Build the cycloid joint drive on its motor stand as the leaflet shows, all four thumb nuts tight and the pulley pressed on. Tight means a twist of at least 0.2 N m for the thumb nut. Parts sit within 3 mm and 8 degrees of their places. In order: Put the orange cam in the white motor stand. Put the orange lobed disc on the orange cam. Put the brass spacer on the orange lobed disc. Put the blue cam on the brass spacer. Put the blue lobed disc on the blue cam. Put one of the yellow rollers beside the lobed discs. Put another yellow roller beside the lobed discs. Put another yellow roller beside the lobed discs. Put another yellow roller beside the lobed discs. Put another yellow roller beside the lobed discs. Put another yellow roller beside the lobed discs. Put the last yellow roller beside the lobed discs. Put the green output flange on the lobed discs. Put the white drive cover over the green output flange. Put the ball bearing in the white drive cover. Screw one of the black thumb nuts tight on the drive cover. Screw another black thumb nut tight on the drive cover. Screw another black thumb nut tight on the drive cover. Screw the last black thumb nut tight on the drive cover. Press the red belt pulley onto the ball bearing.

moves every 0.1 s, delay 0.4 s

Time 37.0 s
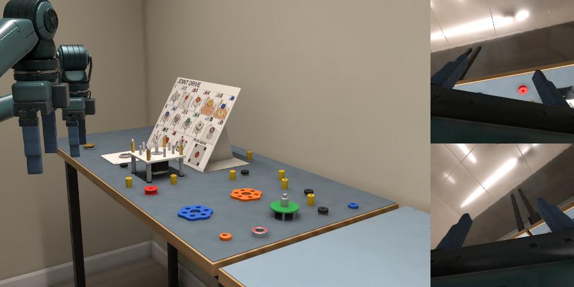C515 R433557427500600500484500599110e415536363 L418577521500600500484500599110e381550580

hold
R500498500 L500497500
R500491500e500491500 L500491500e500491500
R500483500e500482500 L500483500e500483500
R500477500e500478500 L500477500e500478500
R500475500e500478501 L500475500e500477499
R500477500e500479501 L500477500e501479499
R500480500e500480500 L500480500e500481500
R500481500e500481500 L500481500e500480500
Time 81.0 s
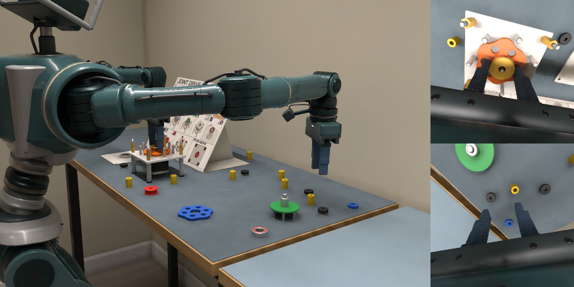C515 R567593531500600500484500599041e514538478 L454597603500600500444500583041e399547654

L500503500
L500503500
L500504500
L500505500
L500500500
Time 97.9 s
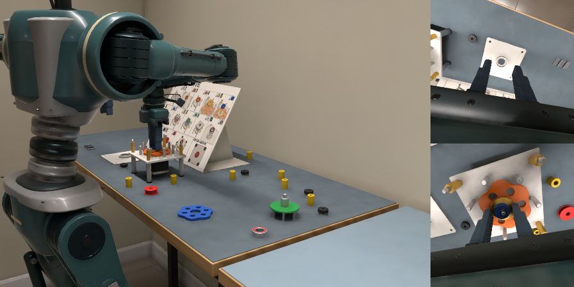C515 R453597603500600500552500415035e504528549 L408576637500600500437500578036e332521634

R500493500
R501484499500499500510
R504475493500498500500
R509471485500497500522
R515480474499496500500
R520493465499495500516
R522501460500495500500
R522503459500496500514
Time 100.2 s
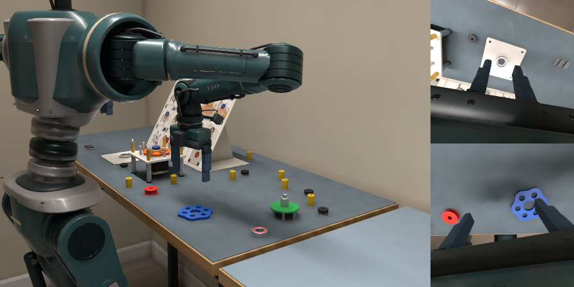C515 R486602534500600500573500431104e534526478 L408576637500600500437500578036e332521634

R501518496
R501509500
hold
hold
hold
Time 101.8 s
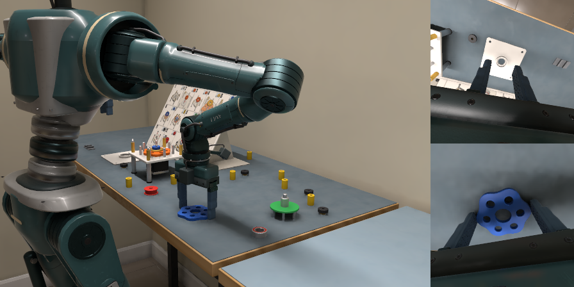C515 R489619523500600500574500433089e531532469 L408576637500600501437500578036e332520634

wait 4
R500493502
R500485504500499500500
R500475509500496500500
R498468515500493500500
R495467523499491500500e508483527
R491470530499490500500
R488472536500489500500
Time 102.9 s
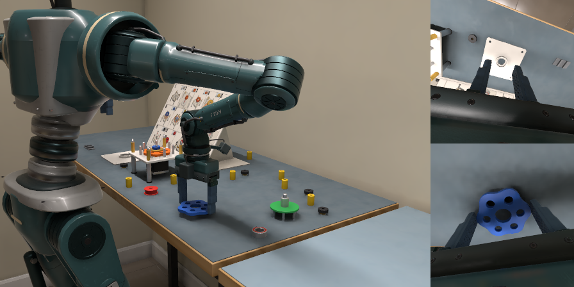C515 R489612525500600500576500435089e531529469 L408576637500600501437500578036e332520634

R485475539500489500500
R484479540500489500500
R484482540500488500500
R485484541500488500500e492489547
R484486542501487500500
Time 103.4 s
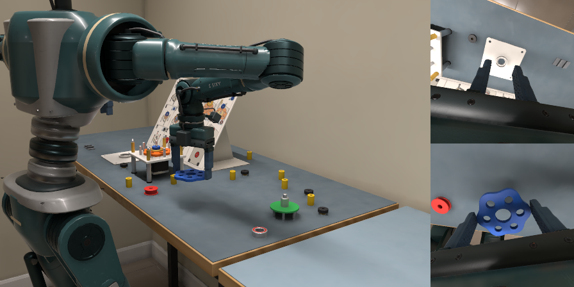C515 R484596542500600499587500451089e535521490 L408576637500600501437500578036e332521634

R483489542501487501500
R483492542500487501500
R483494542500487500500
R481495542501487500500
R479497542501489500500
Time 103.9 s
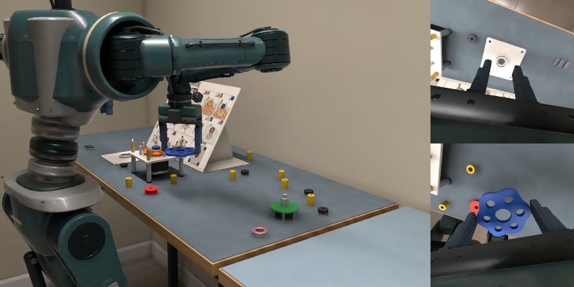C515 R475587564500600499596500473089e530517515 L408576637500600501437500578036e332521634

R479500542501491500500
R477501542501491500500
R476503541501491500500
R480507535501492500500
R485511527501494500500
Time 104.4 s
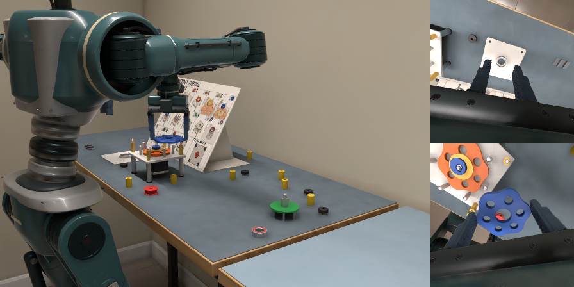C515 R464585587500600499600500495089e518518537 L408576637500600501437500578036e332521634

R491515517
R495516508500499500500
R498510503
hold
hold
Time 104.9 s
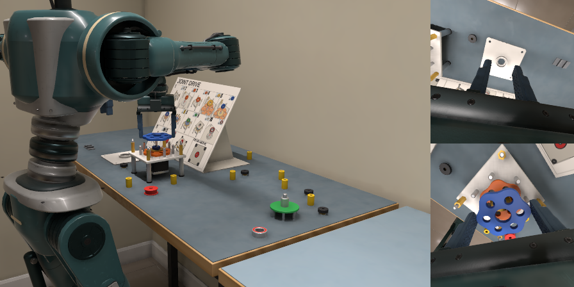C515 R454590604500600499600500508089e504522550 L408576637500600501437500578036e332521634

hold
R501501499
R501502499
R500503499
R500503499
R500503499
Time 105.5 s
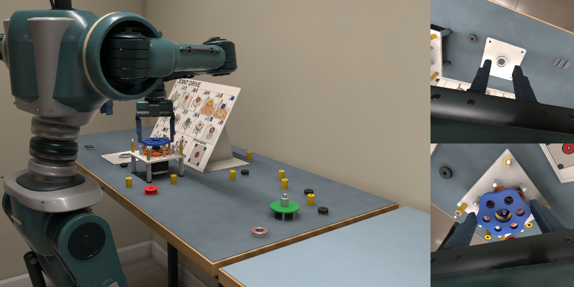C515 R453593605500600499600500508089e503524551 L408576637500600500437500578036e332521634

R500503499
R500503499
R500503500
R500503500
R499502500
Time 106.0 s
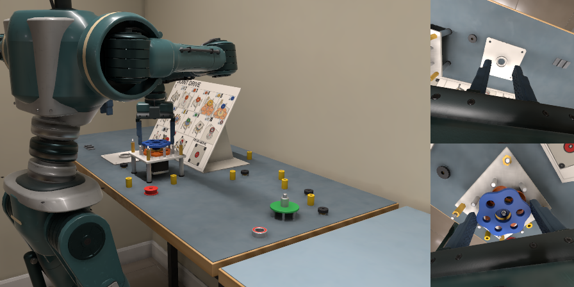C515 R453594604500600499600500508089e503524550 L408576637500600500437500578036e332521634

R499502500
R500503500
R500504499
R500503499
R500502500
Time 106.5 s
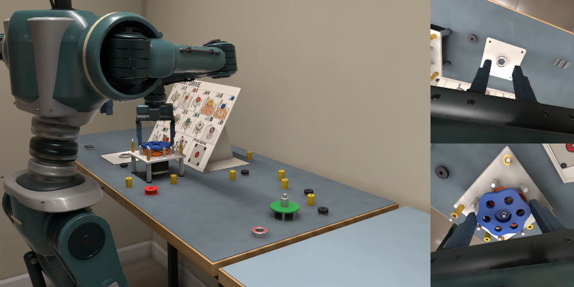C515 R453596604500600500600500508089e503525550 L408576637500600501437500578036e332521634

R500503500
R500503500
R500503500
hold
R500500500
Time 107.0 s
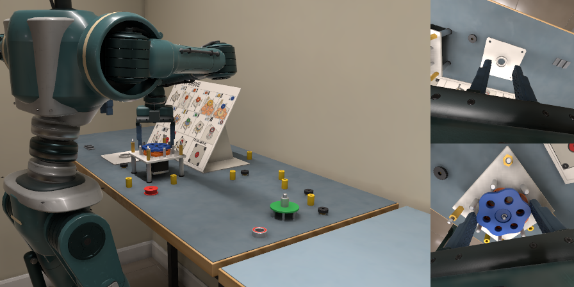C515 R453597604500600499600500508089e503526551 L408576637500600500437500578036e332521634

hold
hold
hold
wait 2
R500500500500500500514
R500500500500500500507
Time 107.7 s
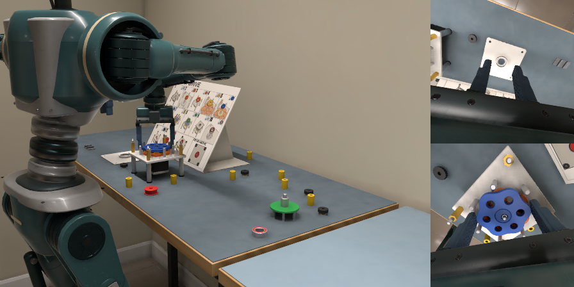C515 R453597604500600499600500508089e503526551 L408576637500600500437500578036e332521634

hold
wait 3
R500492500
R501483500500499500493
R503475496500496500500
R507473489500493500493
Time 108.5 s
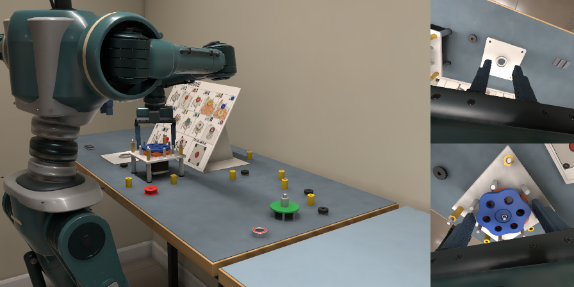C515 R453597604500600499600500508096e503526551 L408576637500600501437500578036e332521634

R514481478500488500493
R521492468500484500493
R525501463500482500493
R525506462500482500493
R521509468499482500493
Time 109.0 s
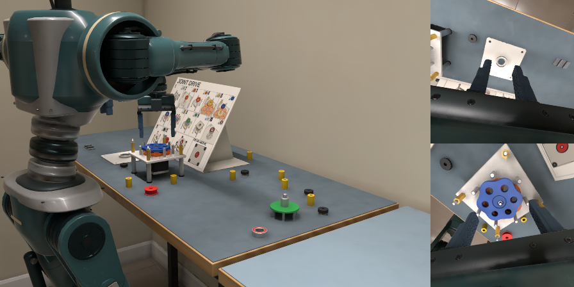C515 R457586599500600500598500519082e509520546 L408576638500600500437500578036e332521634

R515514476499483500493
R509527485500489500493
R504540492500494500493
R501546497499497500493
R500545500500499500493
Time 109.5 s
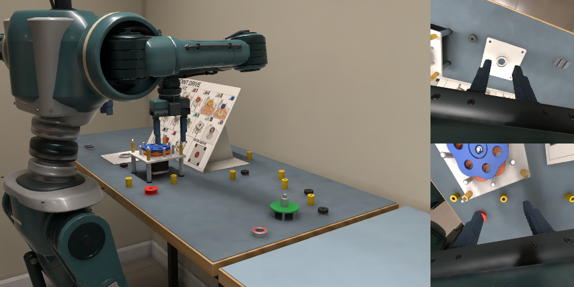C515 R468590582500600500586500551065e522520531 L408576637500600500437500578036e332521634

R500533500500500500493
R500519500500500500493
R500508500500500500493
R500503500500500500493
R500500500500500500496
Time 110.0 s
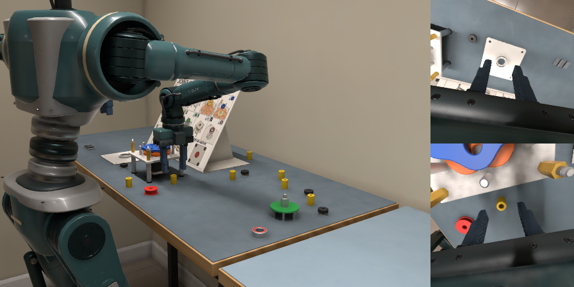C515 R470611579500600500583500556047e521532530 L408576637500600501437500578036e332521634

hold
hold
hold
R500500501500500500494
R499500502
R499500501500500500495
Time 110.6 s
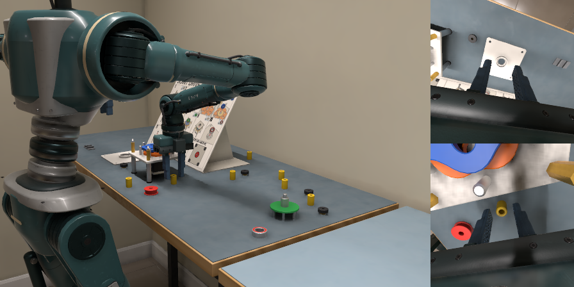C515 R469614579500600499583500556036e521533530 L408576637500600501437500578036e332521634

hold
R500500500500500500495
hold
R500500500500500500495
hold
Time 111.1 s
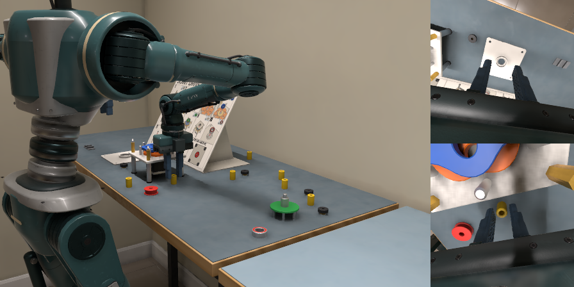C515 R469614580500600500583500556025e520534531 L408576637500600500437500578036e332521634

R500500500500500500495
hold
R500500500500500500495
hold
R500500500500500500504
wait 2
R500494500
R500485500
R500472500
R500461500e504475499
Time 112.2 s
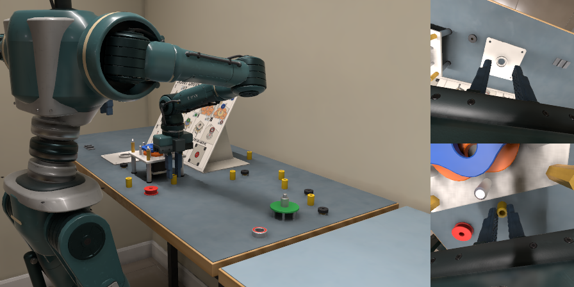C515 R469614580500600500583500556017e520534531 L408576637500600501437500578036e332521634

R501454503500499500500
R501452508500498500500
R499463517500497500500
R496478527500496500500
R495491538500495499500
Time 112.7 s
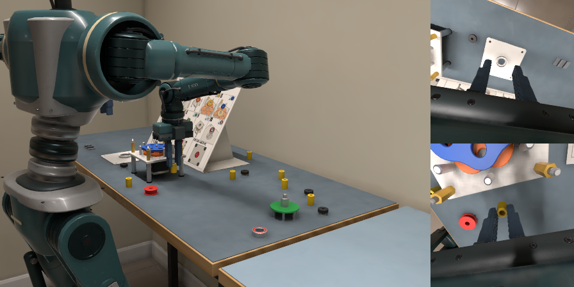C515 R469599580500600500583500556017e522523530 L408576637500600500437500578036e332521634

R494498542500496500500
R496504532500498500500
R499508519
R501507508
hold
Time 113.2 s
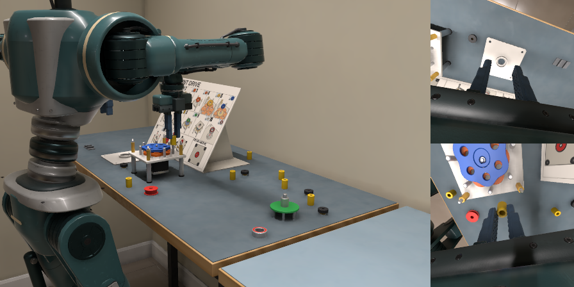C515 R468585594500600500579500562017e515519540 L408576637500600501437500578036e332521634

hold
hold
R499500500
R498501499
R498502499
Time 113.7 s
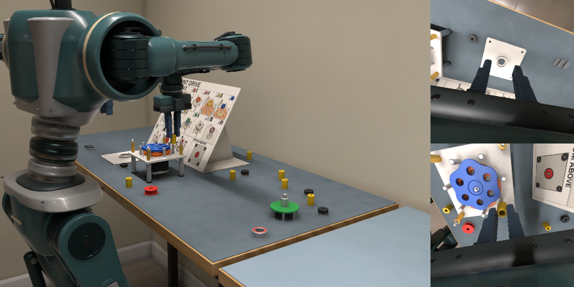C515 R467588601500600500578500563017e512520543 L408576637500600501437500578036e332521634

R499504499
R500505499
R500505500
R500506499
R500508499
R500500500
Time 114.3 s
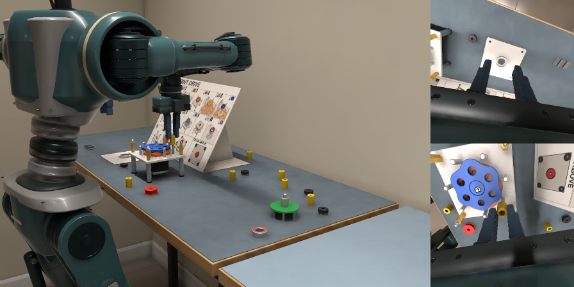C515 R467589601500600500578500562017e512521543 L408576637500600500437500578036e332521634

R499496500
hold
hold
hold
hold
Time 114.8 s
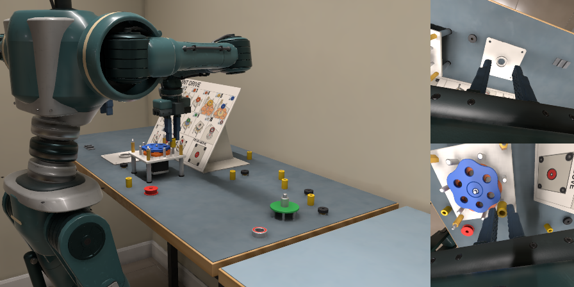C515 R467589601500600500578500562017e512521543 L408576638500600500437500578036e332521634

hold
hold
R500501500
R500502500
R500503500
hold
R499504500
R499504500
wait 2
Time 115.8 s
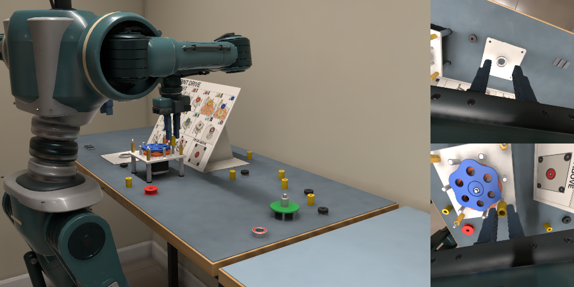C515 R467589601501600500578499562017e512521543 L408576637500600501437500578036e332521634

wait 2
R500501500
R500502500
R500502500
R500503500
R500503500
R500503500
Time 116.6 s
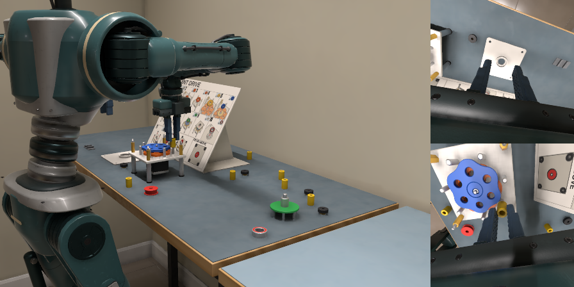C515 R467591601501600500578500563017e512522543 L408576637500600501437500578036e332521634

R500503500
R500503500
R500503500
R500503500
R500504500
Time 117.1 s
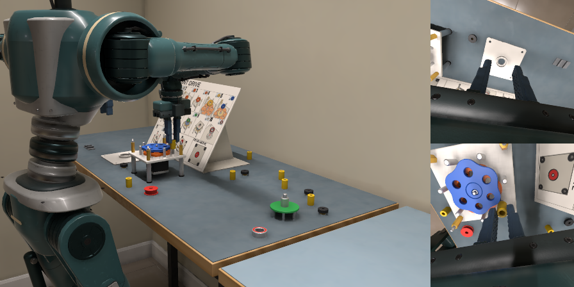C515 R467592601500600500578500563017e512523543 L408576637500600501437500578036e332521634

R500504500
R500503500
R500503500
R500503500
R500503500
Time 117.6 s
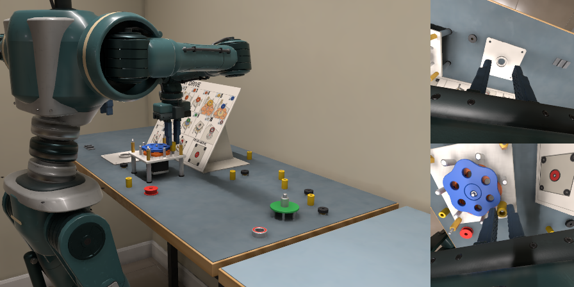C515 R467594601500600500578500562017e512524543 L408576637500600500437500578036e332521634

R500503500
hold
hold
R500501500
hold
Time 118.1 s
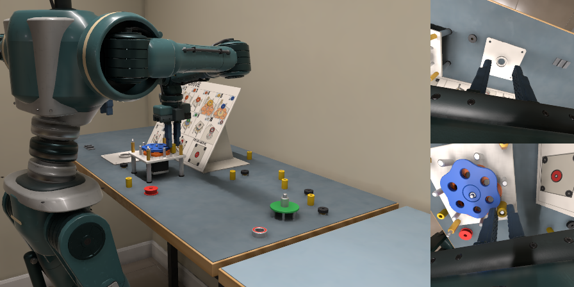C515 R467595601500600500578500562017e512525543 L408576637500600501437500578036e332521634

R500501500500500500514
R500501500500500500508
hold
hold
hold
R500500500
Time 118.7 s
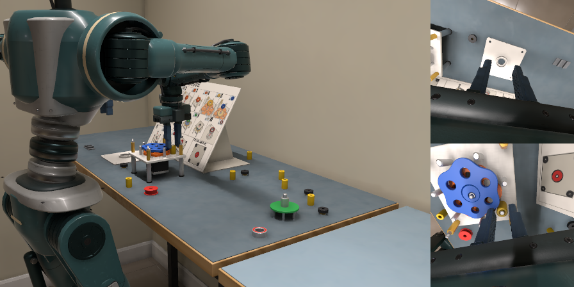C515 R467596601501600500578500562030e512525543 L408576637500600501437500578036e332521634

hold
hold
R500500500500500500497
hold
hold
R500500500500500500497
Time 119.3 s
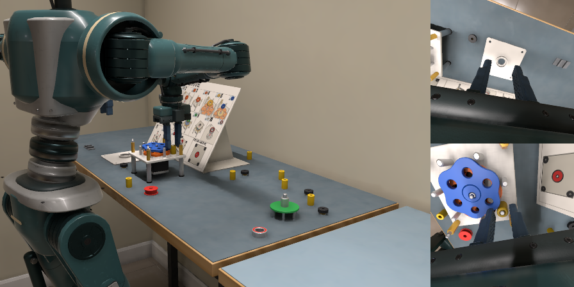C515 R467596601500600500578500563025e512525543 L408576637500600501437500578036e332521634

hold
R500500500500500500497
hold
hold
hold
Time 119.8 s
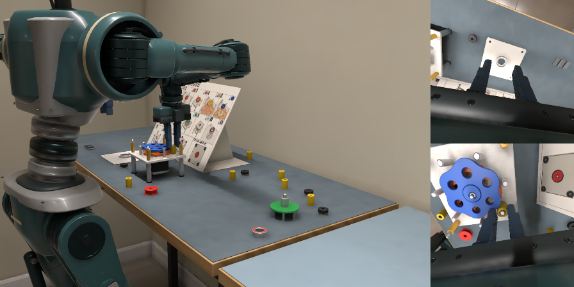C515 R467596601500600500578500563019e512525543 L408576637500600501437500578036e332521634

hold
R500501500500504500500
R500501499500508500500
R500501499500509500500
R500501499500508500500
R500501499500505500500
hold
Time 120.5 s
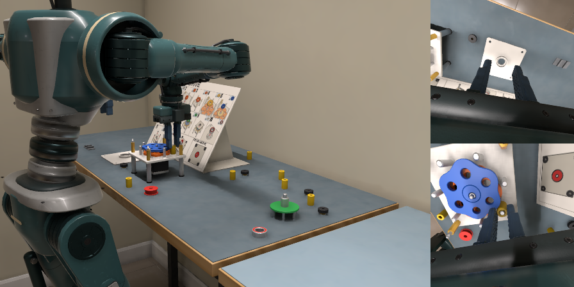C515 R467596601500600500581500559017e512525543 L408576637500600501437500578036e332521634

hold
R500501500500503500500
R500501500500505500500
R500501500500504500500
R500500500
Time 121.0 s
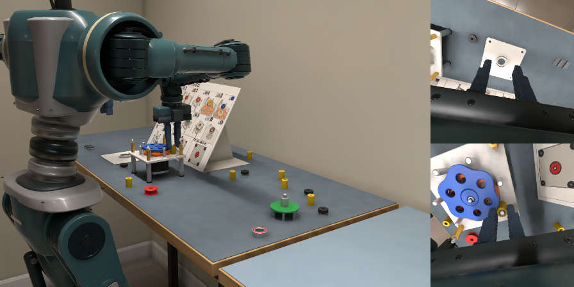C515 R467596601500600500586500551017e512525543 L408576637500600500437500578036e332521634

R500498500
R500496500
hold
R500499500500500500507
hold
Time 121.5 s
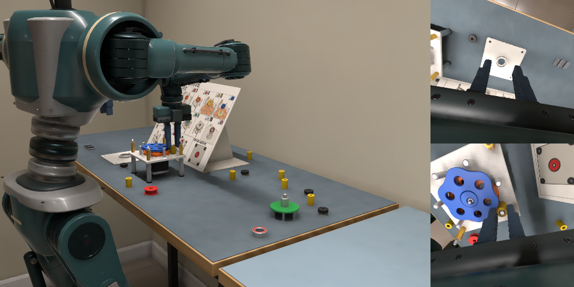C515 R467596601500600500588500547017e512525543 L408576637500600500437500578036e332521634

hold
hold
hold
hold
R499492500 L502504496
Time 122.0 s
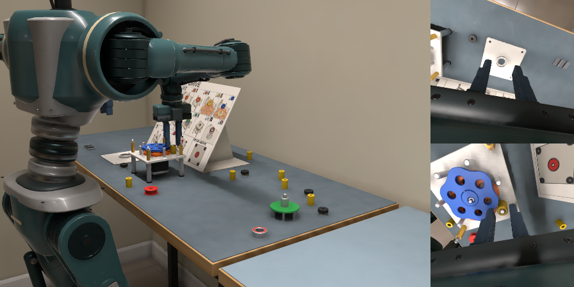C515 R467595601500600500588500547024e512524543 L408576637500600501437500578036e332521634

R500484499500498500503 L504509491
R502482497500494500500 L507516483500501500500
R505483495499491501506 L509521476500502500500
R514487491499487501500 L511523472500502500500
R523492487500484500500 L513523470500502500500
R526496486500483500500 L514522469500502500500
R527499487500484500500 L515521469500502500500
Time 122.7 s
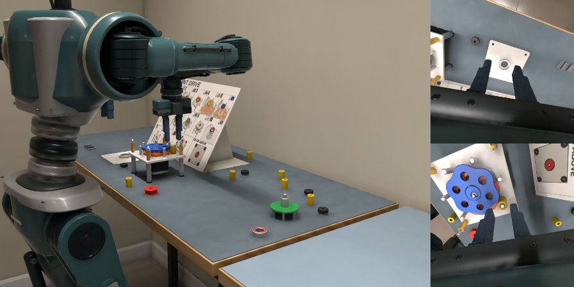C515 R467588600500600500585500552031e513521542 L410581632500600500438500578036e335522636

R529502489500484500500 L514520468499502500500
R532504490500483500503 L514519466499502500500
R534507490499483500500 L515517466500502499500e537517508
R535509490500484500500 L516515466500503499500
R535509492500484500500 L516512465500503500500
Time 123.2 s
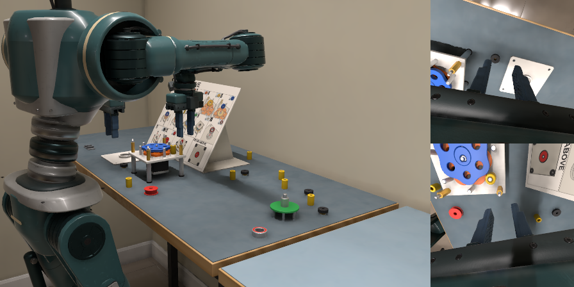C515 R480585594500600500566500575031e522519531 L417593615500600501441499581036e349530643

R533509493500483499500 L516509464500503500500
R531512495500483499500 L517507463500504500500
R529516498500484500505 L518506461500504500500
R525524502500486500500 L518505462499504500500
R520533506500488500500 L517507466499504500500e544516486
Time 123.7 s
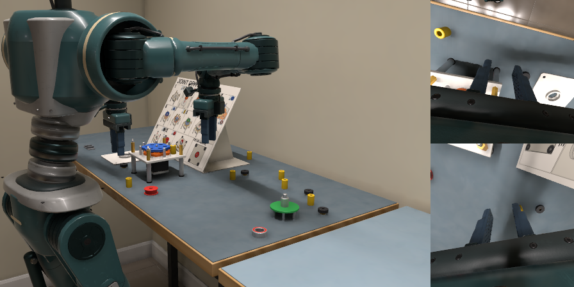C515 R499589589500600500540500592034e528521520 L426602596500600501445499583036e372541645

R512538506500491500497 L514514473e533515486
R505538503500495499500 L510520481500501500500e519515487
R500529502500498499500 L505520490500501499500e506511492
R499518502 L501515498
R500508501 L500508501
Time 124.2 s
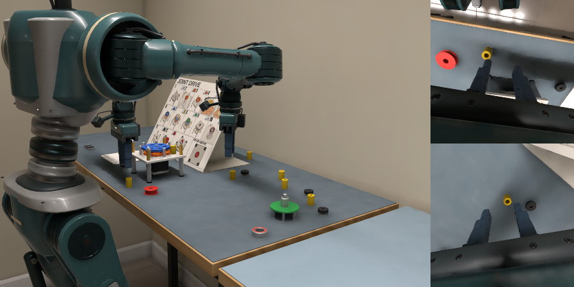C515 R513603590500600499514501599039e527529520 L436606576500600500451500587036e397552639

hold
R500500500 L500500500
hold
R500500500500500500494 L500500500500500500495
R502500500 L499500500
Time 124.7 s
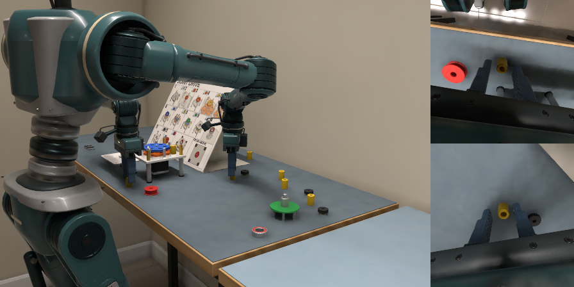C515 R513614590500600499511501599036e526533521 L438613573500600500452500588036e398555637

R503499501500500500495 L499500499500500500495
L499500499500500500495
R500500501500500500495
hold
R500500500500500500495 L500500500500500500495
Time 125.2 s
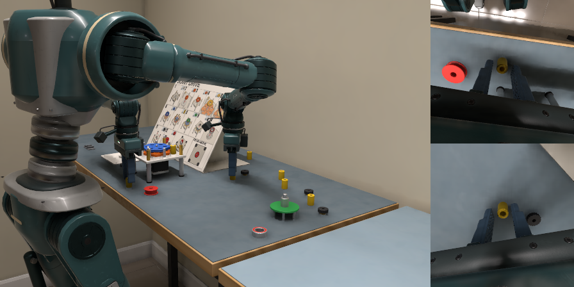C515 R514614591500600499511501599026e526533521 L437613573500600500452500588031e398555637

hold
R500500500500500500495 L500500500500500500495
hold
R500500500500500500495 L500500500500500500495
R500500500500500500504
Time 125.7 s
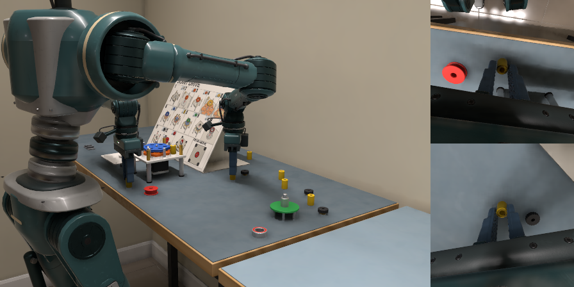C515 R514614591500600499511501599017e526533522 L437613573500600500452500588021e398556637

L500500500500500500495
L500500500500500500504
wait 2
L500493500
L500485500
L500473502500501500500
L501464504500502501500
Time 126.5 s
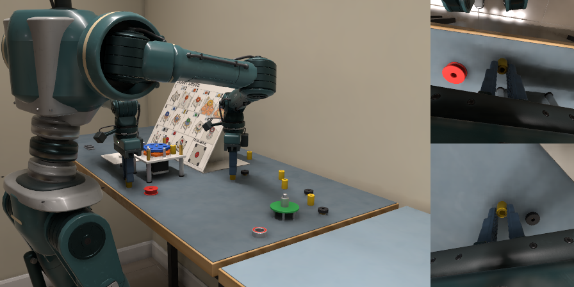C515 R514614591500600499511501599017e526533522 L437613573500600500452500588017e398556637

L502460512500503501500
L502461520500504500500
L502467528500504500500
L503474534500504501500
L506484538500506501500
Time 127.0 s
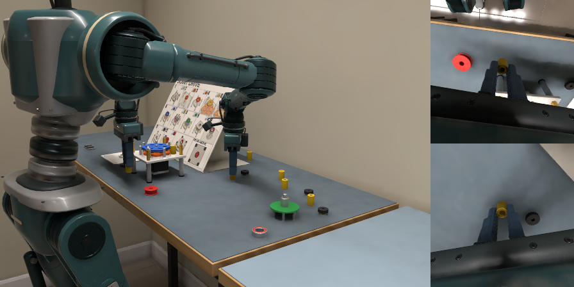C515 R514614591500600499511501599017e526533522 L438598575500600500454500589017e399548640

L508493538500506500500
L508502528500504500500
L507508515
L504507506
hold
